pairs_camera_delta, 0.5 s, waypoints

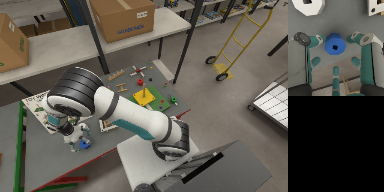R -401 288 770, 7 64 76, 58 60 -56, 86, tips 0 -51 147, 48 -16 147, 30 41 146, -30 41 147, -49 -16 146. Base. Camera 887, 0 -55 -83

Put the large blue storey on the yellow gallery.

position x=+0 y=+31 z=+39 rotation rx=+0.0 ry=+0.1 rz=+0.0 grip=+1 thumb thumb_x=+0 thumb_y=+0 thumb_z=+0 index index_x=+0 index_y=+0 index_z=+0 middle middle_x=+0 middle_y=+0 middle_z=+0 ring ring_x=+0 ring_y=+1 ring_z=+0 little little_x=+0 little_y=+0 little_z=+0 | base forward=+0 left=+0 turn_left=+0.0
